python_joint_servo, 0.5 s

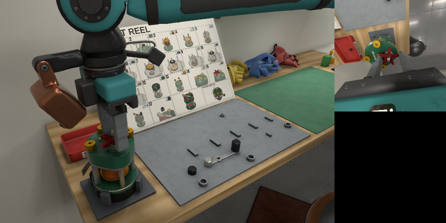R joints -25 20 74 0 87 -27, 781 338 151, 0 0 -100, -79 61 1, 46. Camera 579 666 409, 26 -83 -49, -96 -29 -2
arm.servo_j([-0.438, 0.341, 1.284, 0.005, 1.514, -0.478])
arm.gripper.move(0.046)

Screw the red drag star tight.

arm.servo_j([-0.439, 0.351, 1.268, -0.003, 1.518, 0.798])
arm.gripper.move(0.040)
